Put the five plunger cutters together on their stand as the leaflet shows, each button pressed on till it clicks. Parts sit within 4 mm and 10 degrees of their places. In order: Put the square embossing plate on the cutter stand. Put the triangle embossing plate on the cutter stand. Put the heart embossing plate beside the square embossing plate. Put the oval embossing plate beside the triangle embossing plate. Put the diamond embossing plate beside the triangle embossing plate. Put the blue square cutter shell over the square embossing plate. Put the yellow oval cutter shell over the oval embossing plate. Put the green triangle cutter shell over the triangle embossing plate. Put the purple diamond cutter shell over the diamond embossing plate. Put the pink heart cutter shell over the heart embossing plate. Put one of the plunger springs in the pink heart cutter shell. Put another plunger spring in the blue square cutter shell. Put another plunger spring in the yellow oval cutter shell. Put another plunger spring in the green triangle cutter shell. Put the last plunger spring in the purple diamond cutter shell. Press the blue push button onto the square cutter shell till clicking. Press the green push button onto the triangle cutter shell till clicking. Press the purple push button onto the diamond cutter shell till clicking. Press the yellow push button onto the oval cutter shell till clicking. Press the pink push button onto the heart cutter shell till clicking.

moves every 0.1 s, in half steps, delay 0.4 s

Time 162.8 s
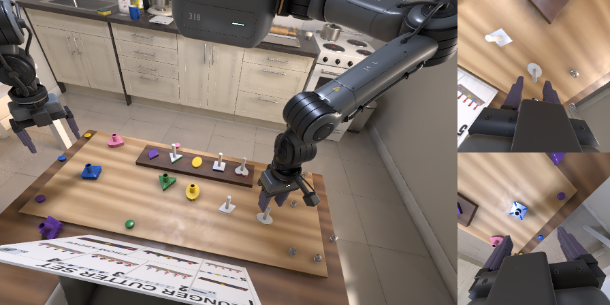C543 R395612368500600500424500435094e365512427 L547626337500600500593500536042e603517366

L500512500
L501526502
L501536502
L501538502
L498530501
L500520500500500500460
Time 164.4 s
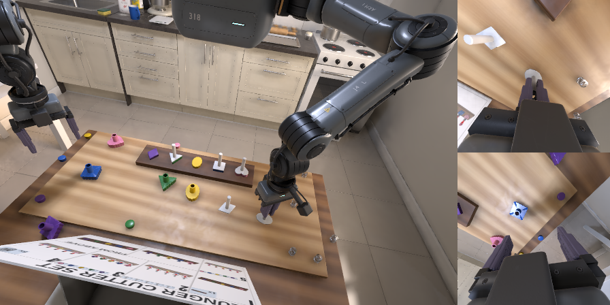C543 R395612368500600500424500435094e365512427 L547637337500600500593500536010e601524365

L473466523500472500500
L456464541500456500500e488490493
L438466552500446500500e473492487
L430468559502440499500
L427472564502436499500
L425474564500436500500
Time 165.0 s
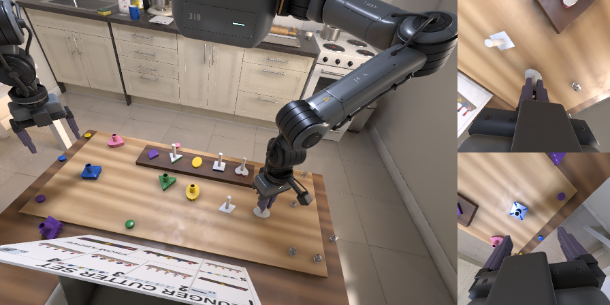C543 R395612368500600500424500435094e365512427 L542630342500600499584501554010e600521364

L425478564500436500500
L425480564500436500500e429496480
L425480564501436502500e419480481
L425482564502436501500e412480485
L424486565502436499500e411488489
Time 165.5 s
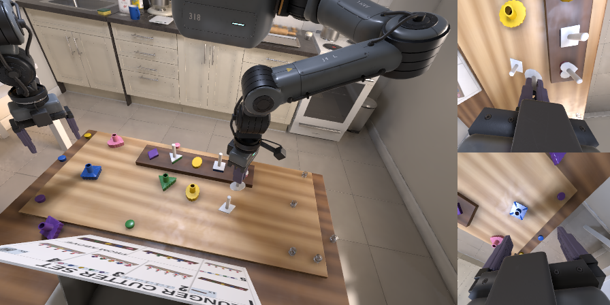C543 R395612368500600500424500435094e365512427 L521622360500600499538500592010e588524360

L425488562500436500500e407488495
L437496555500446500500e416486500
L453502544500458500500e434496503
L466504527501470502500
L480506517501482502500
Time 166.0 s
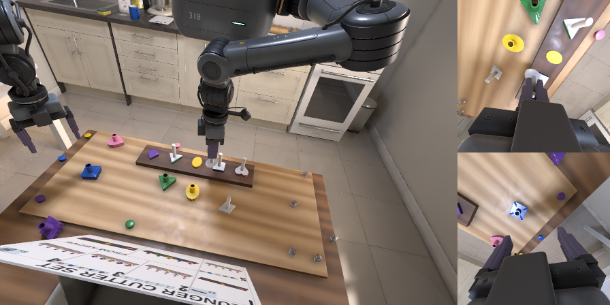C543 R395612368500600500424500435094e365512427 L500617377500600499478501597010e563519356

L492506507500490500500
L497506503500494500500
hold
L500502500
hold
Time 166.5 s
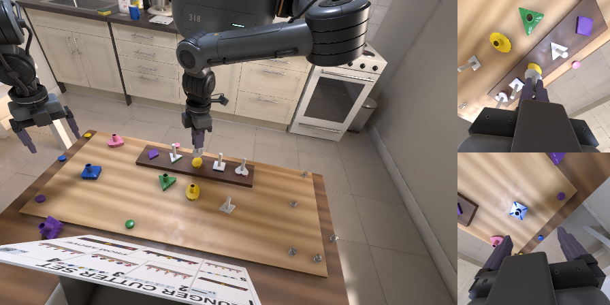C543 R395612368500600500424500435094e365512427 L492619385500600500454500589010e552520357

hold
L500512500
L500526500
L500534500
L500536500
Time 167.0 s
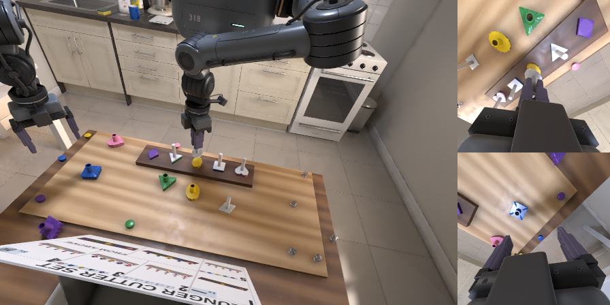C543 R395612368500600500424500435094e364512427 L491619385500600500453500588010e552521357

L500530500
L500522500
L500514500
L500508500
hold
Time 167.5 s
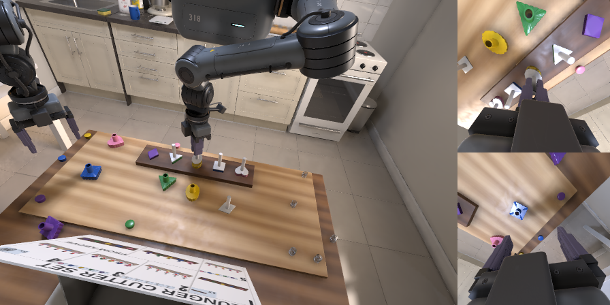C543 R395612368500600500424500435094e365512427 L491628385500600500453500588010e551527357

hold
hold
hold
L500500500502500499532
hold
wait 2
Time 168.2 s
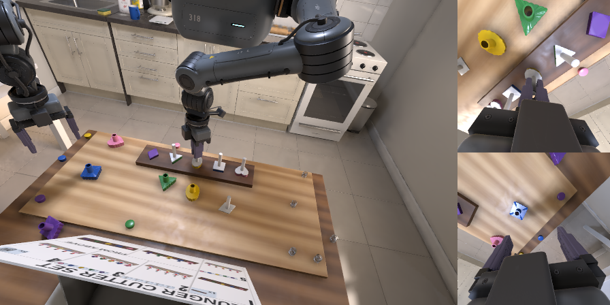C543 R395612368500600500424500435094e365512427 L491630385500600500453500588010e551528357

hold
hold
hold
hold
L500482500
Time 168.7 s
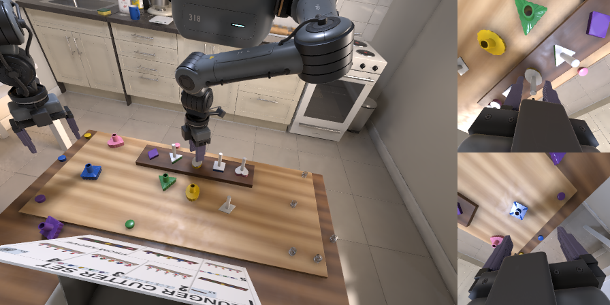C543 R395612368500600500424500435094e364512427 L491630385500600501453500588042e551528357

L501462498
L506454492500510500500e505458496
L512456484500522500500e513454496
L529464458500536500500e542458494
L544474432500548500500e561466496
L555488419500554500500e568468498
L557500414500558500500
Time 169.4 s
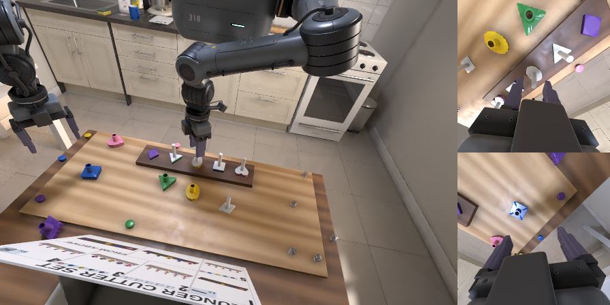C543 R395612368500600500424500435094e364512427 L492622384500600500458500591042e554520357

L557508414500560500500
L557516414500558500500
L553522419498556501500
L548526429498550501500
L533526450500538500500
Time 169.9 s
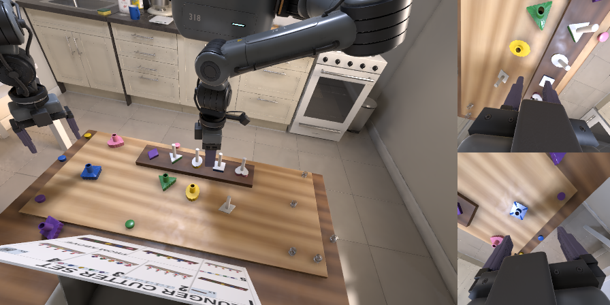C543 R395612368500600500424500435094e365512427 L506617363500600500506500600042e571512356

L519522473500524500500
L507516488498514501500e496498499
L503510495e496498499
L499504498499502498500
hold
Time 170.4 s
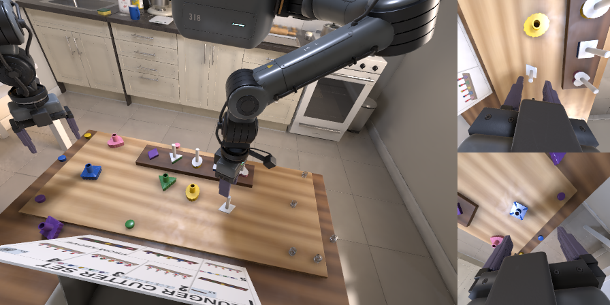C543 R395612368500600500424500435094e365512427 L518624345500600501548499587042e578513357

hold
hold
L501514502
L501528502
Re500502500 L501536502e502534499
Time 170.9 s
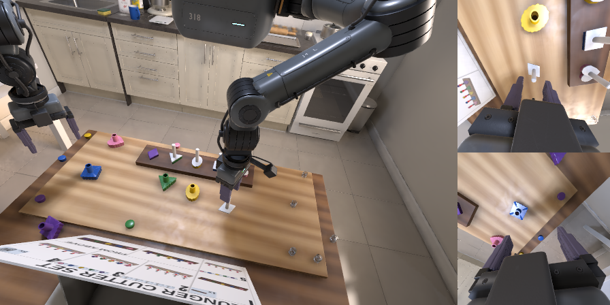C543 R395612368500600500424500435094e365512427 L519626344501600500553500585042e577513357

Re500504500 L501538502e506544500
L501532502
L500522500501500502460
L499512498499500502460
L502508499498500501460
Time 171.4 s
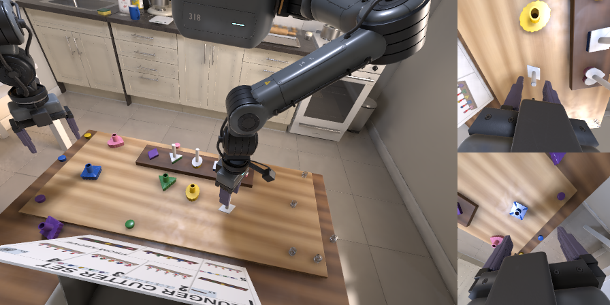C543 R395612368500600500424500435094e365512427 L519632345501600500552500585042e577520357

hold
L500502500500500500472
L500500500
hold
hold
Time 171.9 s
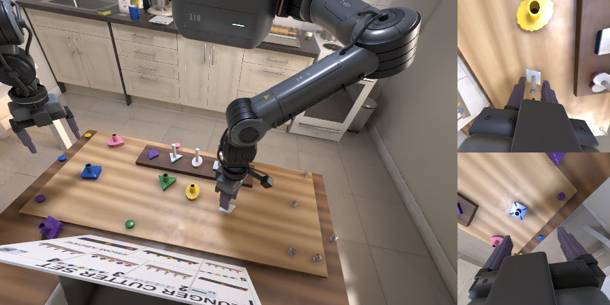C543 R395612368500600500424500435094e364512427 L519637345500600500552501585028e577522357

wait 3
L498484501500498500500
L491468505500492500500
L474456518502482499500
L452450535502474499500
L435452547500468500500
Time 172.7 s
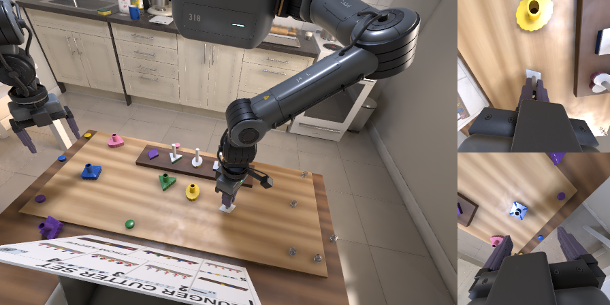C543 R395612368500600500424500435094e364512427 L519636345500600500552500585010e577522357

L426458552500466500500e446488495
L423464555500466500500
L421468555500464500500
L423472557502464499500
L421474557502464499500e422498505
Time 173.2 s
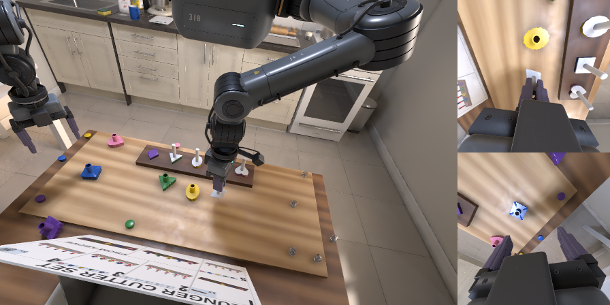C543 R395612368500600500424500435094e364512427 L509625352500600500535500594010e573519356

L419478556500464500500e414480512
L419482556500464500500e410478519
L419486558500464500500e408478526
L417488558500466500500e413488529
L417496558501466502500e420512533
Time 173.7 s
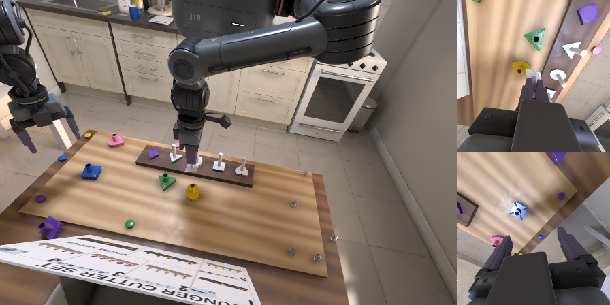C543 R395612368500600500424500435094e365512427 L485615369500600500497500600010e548516357

L421504557501466502500e425522535
L435514549500470500500
L452522533500476500500
L472524519500484500500
L488520510499490502500
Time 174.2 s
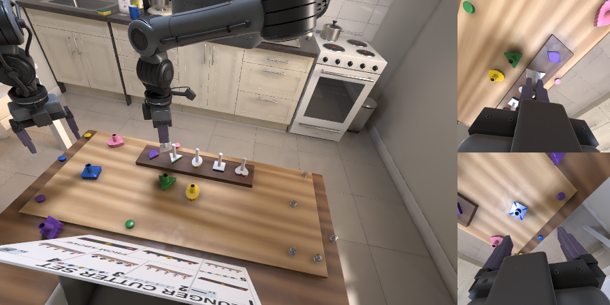C543 R395612368500600500424500435094e364513427 L462613385500600500464500593010e524516366

L497514503499494502500
L500510500500498500500
hold
hold
hold
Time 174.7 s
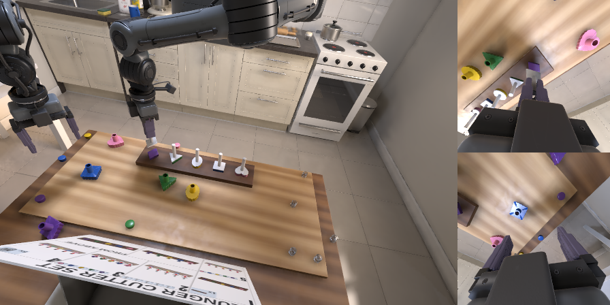C543 R395612368500600500424500435094e365512427 L452618392500600500449500586010e517521370

L499512498
L499526498
L500534500
L500536500
L498530499500498500500
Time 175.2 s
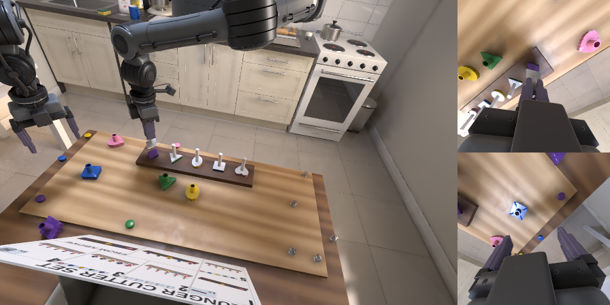C543 R395612368500600500424500435094e364512427 L452619392500600500448500585010e516522370

L499520498
L500512500
L500508500
L500504500
hold
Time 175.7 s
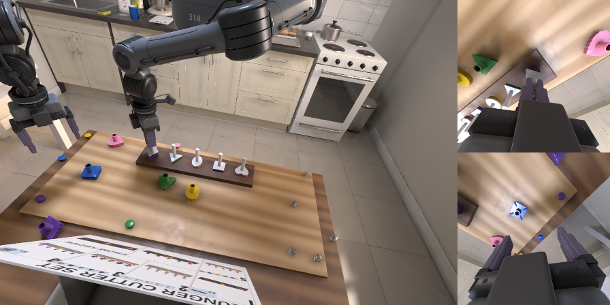C543 R395612368500600500424500435094e364512427 L452629391500600500447500585010e515528372

hold
L500500500500500500532
hold
hold
hold
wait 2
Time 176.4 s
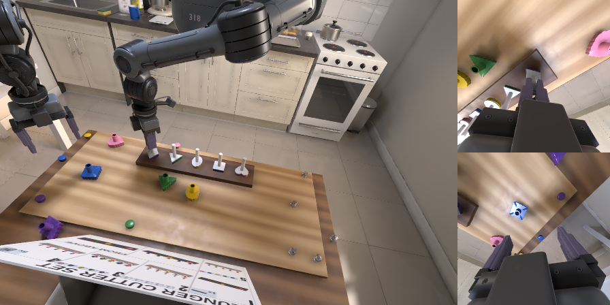C543 R395612368500600500424500435094e364512427 L452630391500600500447500585010e515529372

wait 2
L500480500
L500462500e505470494
L503456497
R502502499500500500460 L509460495
R511508501502496499460 L533468486
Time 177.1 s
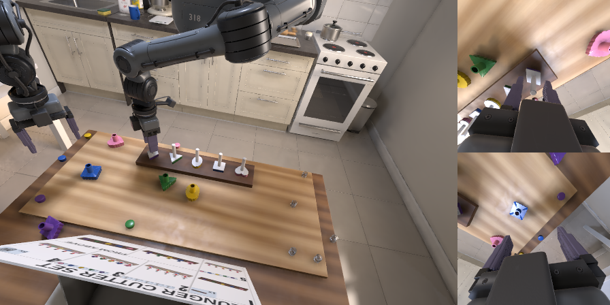C543 R395612368500600500424500435094e364512427 L452630391500600500447500585042e515529372

R521516502500490500460 L561478473
R536538502500482500500 L583484464
R545558503500476500462 L593486461500502500500e587480457
R545562503500476500500 L596490458e592480466
R537554504500480500500 L596492458e596484471
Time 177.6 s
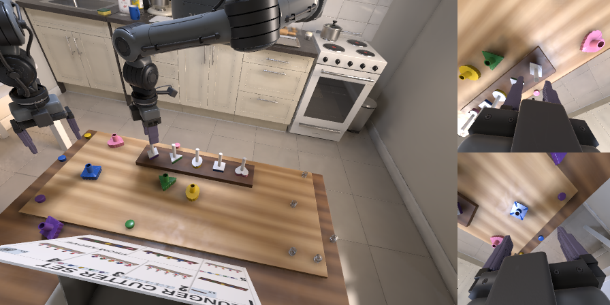C543 R396612368500600500425500434094e365512426 L455619390500600500447500585042e519522368

R523540501500486500500 L595492456e599480476
R513524502500490500500 L596494458
R506514500 L596494458
R502508501500498500500 L596494458
L597496456
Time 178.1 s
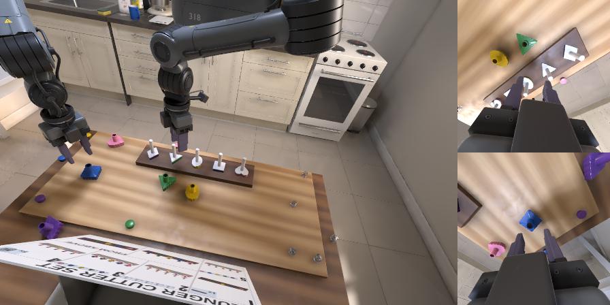C543 R407627369500600500440500420042e370519417 L483615378500600500448500585042e550516357

R500500500 L597496456e596480513
L596496458
L596496458500502500500
L596496458
L596496458
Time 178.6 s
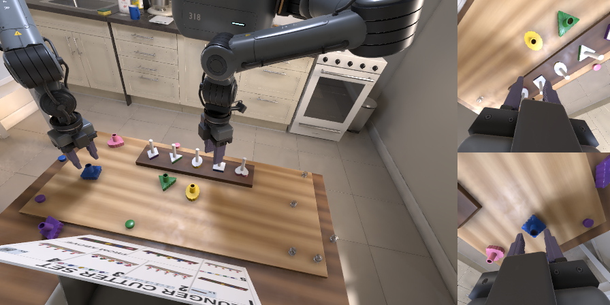C543 R409630369500600500443500418042e370519416 L508614367500600500448500585042e574513357

L596496458e579488539
L595498456
L595498456
L598498458
L598498458
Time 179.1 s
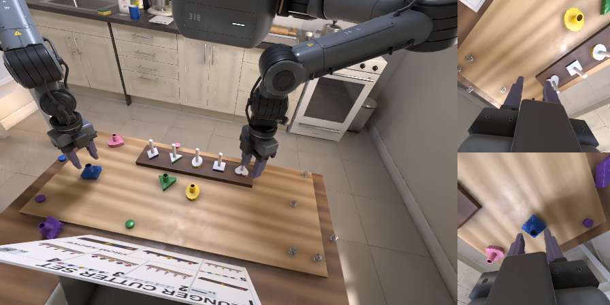C543 R409630369500600500443500418042e370520416 L538612354500600500449500586042e605509367

L594496459e546496540
L588498461499502498500e535494533
L579498464
L555498475
L529500487
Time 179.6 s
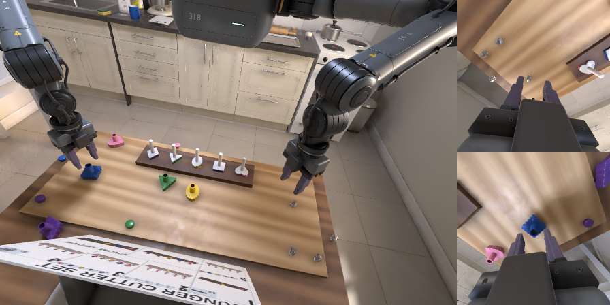C543 R409630369500600500443500418042e370520416 L563612344499600500449500586042e619510377

hold
L502500499
hold
hold
hold
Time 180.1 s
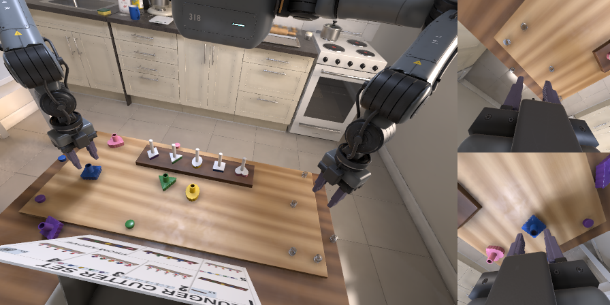C543 R409630369500600500443500418042e370520416 L581611336500600500449500586042e626510384

hold
L498500501
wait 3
R500518500
R500534500
R501538502 L500500500
R500532500500500500467
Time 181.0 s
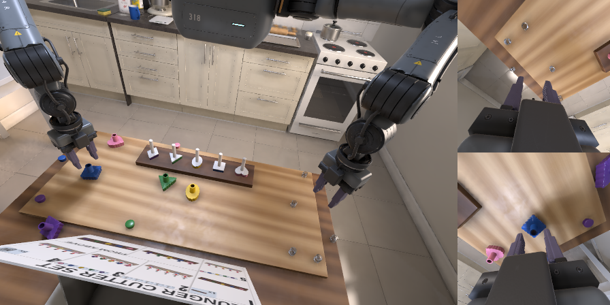C543 R409630369500600500443500418042e370520416 L581611336500600500449500586042e626510384

R500522500e506506492
R500512500
hold
hold
hold
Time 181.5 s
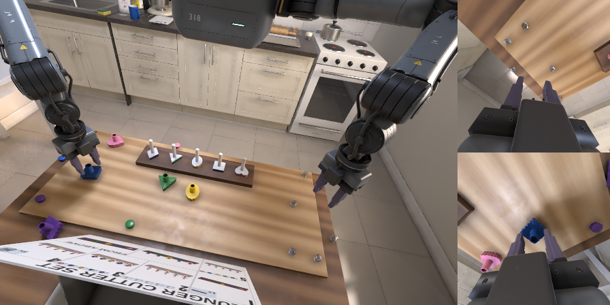C543 R409638369500600501443501418042e372524414 L581611336500600500449500586042e626509384

hold
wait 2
R504486499
R513474500
R539466505500502500500
R567462509500504500500
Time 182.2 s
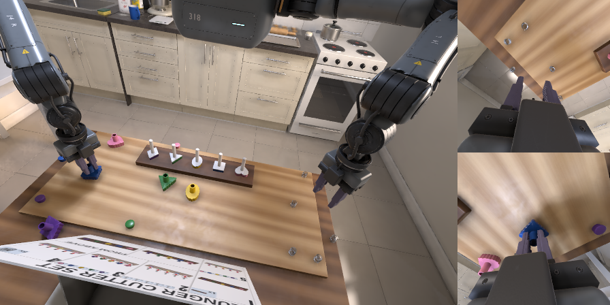C543 R409639369500600501443500418017e372524414 L581611336500600500449500586042e626509384

R588464509500506500500e526488463
R597468510500506500500e534488454
R600470514500506500500e543494449
R602470513500506500500e547496448
R604472512500506500500e558496443
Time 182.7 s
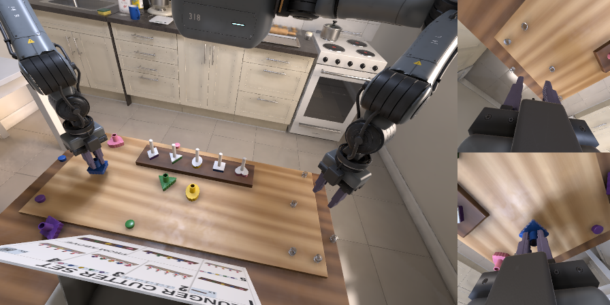C543 R420631370500600500441500419017e375521410 L581611336500600500449500586042e626510384

R602474513502506499500
R602476513502504499500
R604476512500504500500
R604478512500506500500
R604478512500506500500e590490452
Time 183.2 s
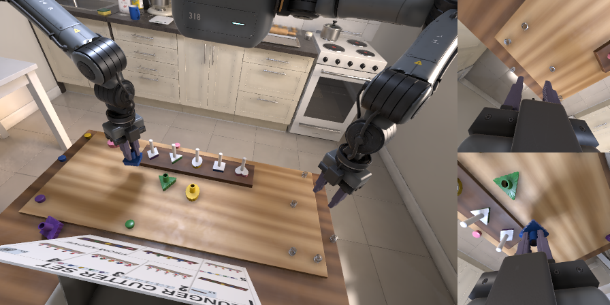C543 R448623374500600500437500423017e389519395 L581612336500600500449500586042e626510384

R604480512500506500500e602472457
R604482512500506500500e600476464
R604484512499506498500e594492474
R602486513501506498500e593500482
R591490510e589494490
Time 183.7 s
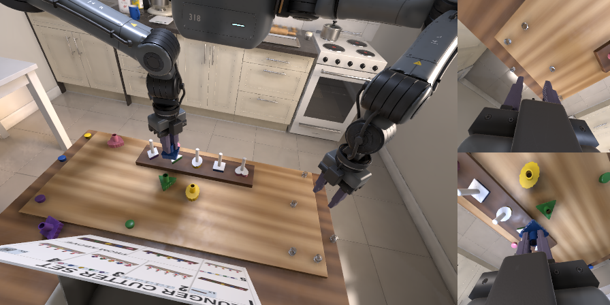C543 R477616378499600500433500426017e414517381 L581612336500600500449500586042e626510384

R578496508500504500500e582480494 Le500500500
R552500507e558484497
R532502503
R513508502
R505506503
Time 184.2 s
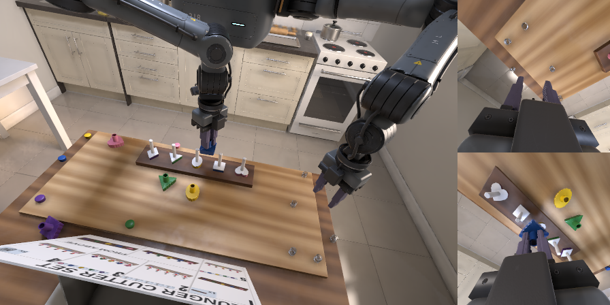C543 R505613381500600501429500430017e440514376 L581612336500600500449500586042e626510384

R502504499
hold
hold
hold
hold
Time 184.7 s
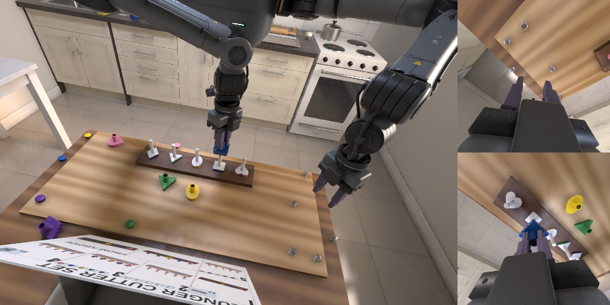C543 R511614382500600501428500430017e445514376 L581611336500600500449500586042e626509383

R498500501
R498500501500502500500
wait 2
R500510500
R498522501498500501500
R500530500
R500532500
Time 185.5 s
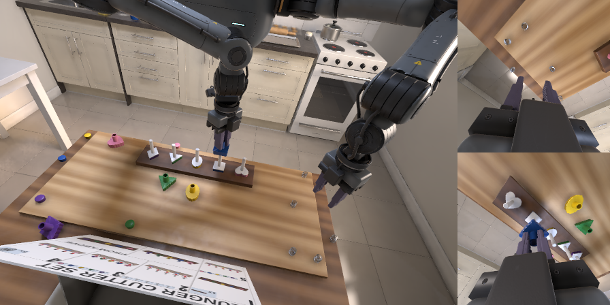C543 R511614382500600500428500431017e445514376 L581611336500600500449500586042e626509384

R500538500
R500542500
R500544500
R500542500e509522502
R500536500e509518502
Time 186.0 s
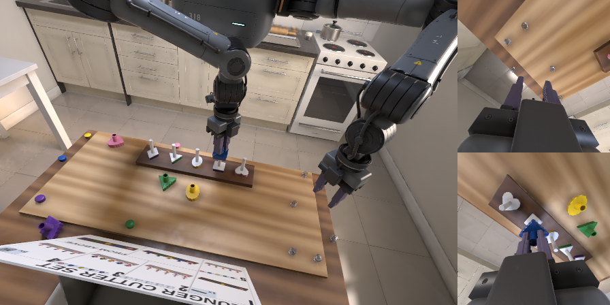C543 R511621382500600500428500431017e446520376 L581611336500600500449500586042e626509384

R500528500e507518502
R500518500e502512501
R500512500e504504501
Re500500500
R500500500
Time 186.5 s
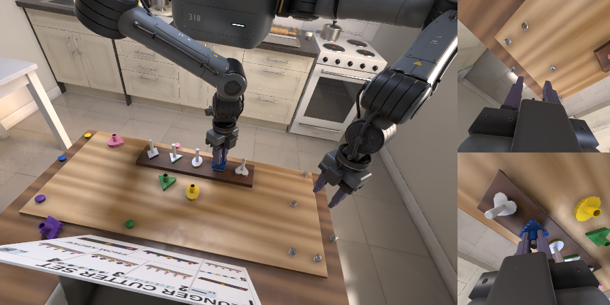C543 R511633382500600500428500431017e448526377 L581611336500600500449500586042e626509384

hold
hold
R500500500500500500525
hold
hold
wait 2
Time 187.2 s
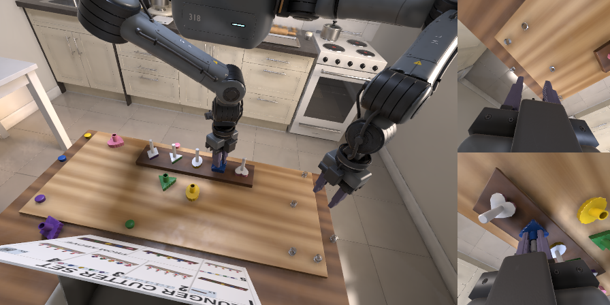C543 R511635382500600500428500431017e448527377 L581611336500600500449500586042e626509384

hold
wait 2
R500482500
R500462500
R499446498
R497438497500498500500
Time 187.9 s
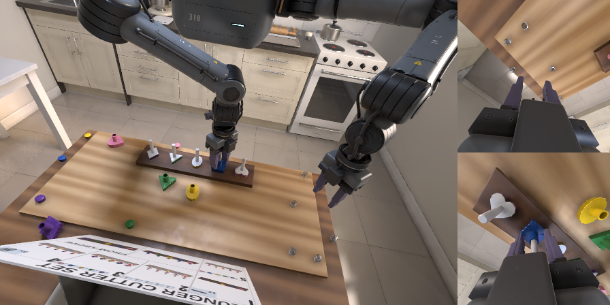C543 R511635382500600500428500431042e448527377 L581611336500600500449500586042e626509384

R490438486500496500500
R480444475500494500500
R467462460502494501500e469462501
R458488444502494501500
R450516432500494500500
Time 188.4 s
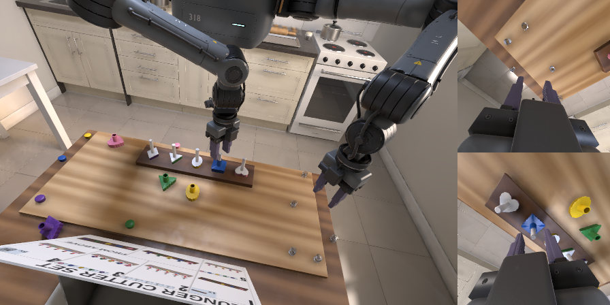C543 R510620381500600499429500430042e444518376 L581611336500600500449500586042e626509384

R445536429500492500500
R449548436500492500500
R458554446500492500500
R473544464
R486530481e501510502
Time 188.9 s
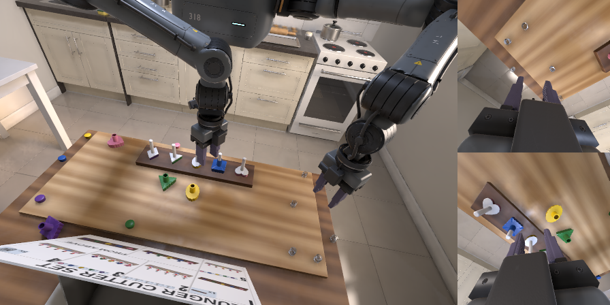C543 R500618367500600500433500426042e436514377 L581611336500600500449500586042e626509384

R493518492498498499500
R497510497
R499504498500500500500
hold
hold
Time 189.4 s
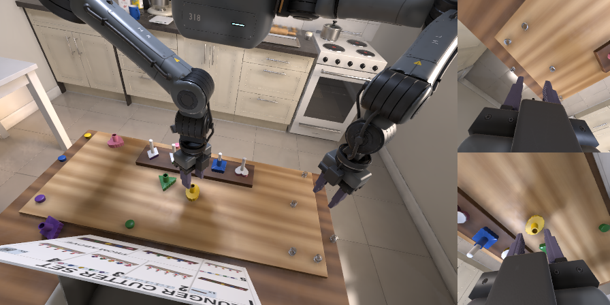C543 R491630356500600500437500422042e433520377 L581611336500600500449500586042e626509384

hold
R501518502
R502534501
R502538501
R500532500500500500466
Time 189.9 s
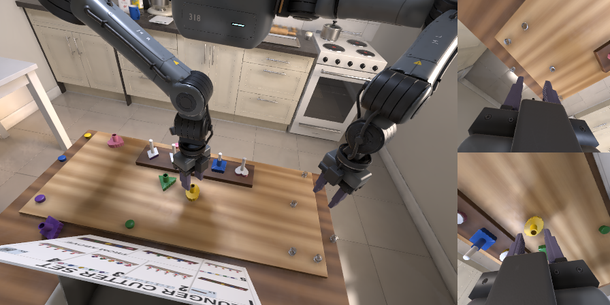C543 R491630356500600500437500422042e433520377 L581611336500600500449500586042e626509384

R500522500
R500512500
hold
hold
hold
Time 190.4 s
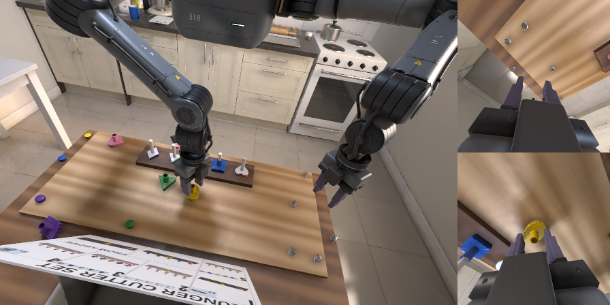C543 R491638356500600501437500422042e435525377 L581611336500600500449500586042e626509384

R500500500
hold
hold
R501484502
R500466506500502500500
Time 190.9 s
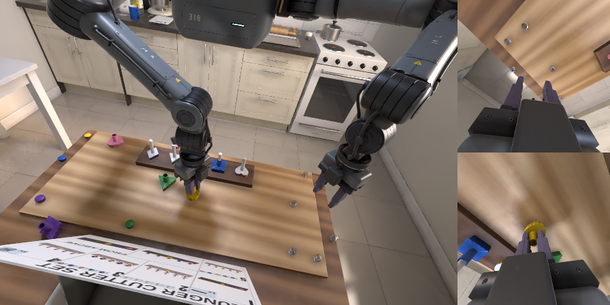C543 R491639356500600500437500422017e435527377 L581611336500600500449500586042e626509384

R501448523500506500500e485464498
R501434544500510500500e475454501
R499430559500512500500
R499436567501512502500
R501442571502512501500
R501448573502512499500
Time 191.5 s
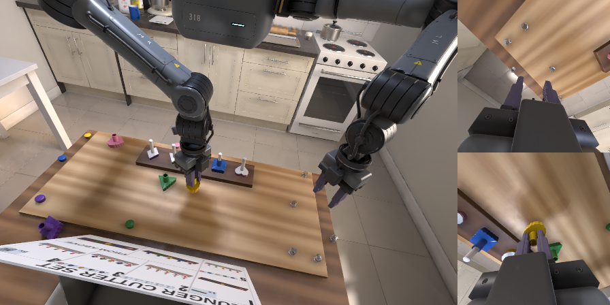C543 R491630360500600500434500424017e433522377 L581611336500600500449500586042e626509384

R501464565500510500500e497478503
R501480552501508502500
R502496533
R501506516502502499500
R498510509
